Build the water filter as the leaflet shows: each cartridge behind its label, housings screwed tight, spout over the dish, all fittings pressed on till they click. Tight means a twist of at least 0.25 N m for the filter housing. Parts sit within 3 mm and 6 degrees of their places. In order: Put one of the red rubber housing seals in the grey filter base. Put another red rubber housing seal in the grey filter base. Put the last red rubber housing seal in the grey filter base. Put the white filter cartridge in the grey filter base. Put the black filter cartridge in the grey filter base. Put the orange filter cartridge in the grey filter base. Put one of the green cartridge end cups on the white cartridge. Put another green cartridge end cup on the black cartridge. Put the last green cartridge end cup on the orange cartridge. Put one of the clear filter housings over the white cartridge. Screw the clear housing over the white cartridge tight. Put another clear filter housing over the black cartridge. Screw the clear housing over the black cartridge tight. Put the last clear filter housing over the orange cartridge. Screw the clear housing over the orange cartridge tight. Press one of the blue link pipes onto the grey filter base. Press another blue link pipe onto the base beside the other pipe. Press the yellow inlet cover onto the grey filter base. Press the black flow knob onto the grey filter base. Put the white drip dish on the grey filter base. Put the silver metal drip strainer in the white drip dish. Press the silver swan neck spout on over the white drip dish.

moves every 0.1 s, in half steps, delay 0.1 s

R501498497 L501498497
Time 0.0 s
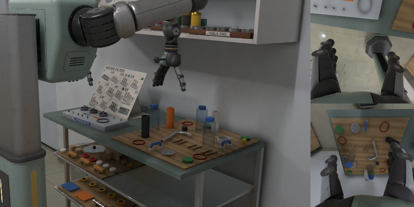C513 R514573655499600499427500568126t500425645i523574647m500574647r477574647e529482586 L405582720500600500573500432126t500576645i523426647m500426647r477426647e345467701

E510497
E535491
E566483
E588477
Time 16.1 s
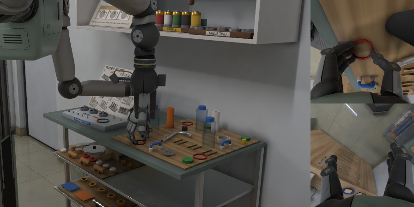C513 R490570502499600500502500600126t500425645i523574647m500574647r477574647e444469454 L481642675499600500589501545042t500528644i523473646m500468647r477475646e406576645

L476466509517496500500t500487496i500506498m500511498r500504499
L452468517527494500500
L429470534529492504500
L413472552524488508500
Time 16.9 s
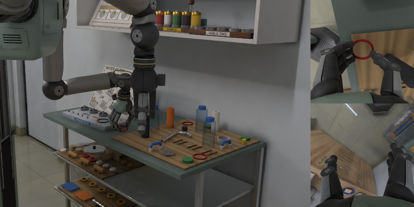C513 R490570503499600500502500600126t500425645i523574647m500574647r477574647e444469454 L457630692490597521582496557042t500528644i523473646m500468647r477476646e392577640

L408472589495466504500
L405472583497462500500
L401470575502456497500
L395468569508448496500
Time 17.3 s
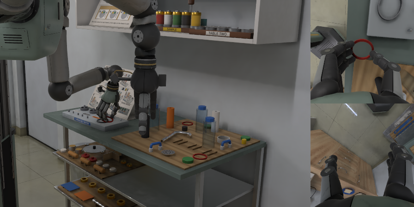C513 R490570503499600500502500600126t500425645i523574647m500574647r477574647e444469454 L437624712483598513566502575042t500528644i523473646m500468647r477476646e399577637

L391468561510444493500
L389468554512442491500
L394472548512442491500
L403476542509448492500
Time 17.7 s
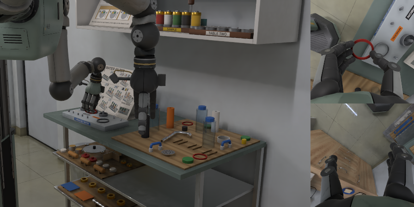C513 R490570503499600500502500600126t500425645i523574647m500574647r477574647e444469454 L414617725483598512529494595042t500528644i523473646m500468647r477476646e399577639

L418482536509456492500
L438488529508466493500
L465494516504482498500t500484495i500508498m500513497r500505498
Lt500488496i500506498m500511498r500504499
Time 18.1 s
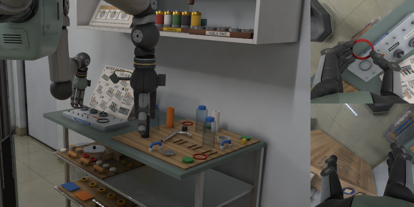C513 R490570503499600500502500600126t500425645i523574647m500574647r477574647e444469454 L396613733486598512496487599042t500528644i523473646m500468647r477475646e399577643

hold
L498498499500500500500
Lt500487496
hold
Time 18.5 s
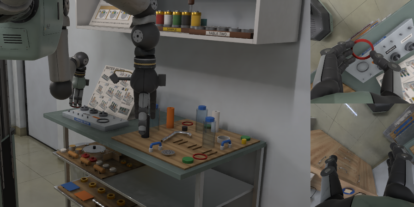C513 R490570503499600500502500600126t500425645i523574647m500574647r477574647e444469454 L395613734485598512493487599042t500528644i523473646m500468647r477476646e398577643

L500500500
hold
B502502500
B510509499
B520519498
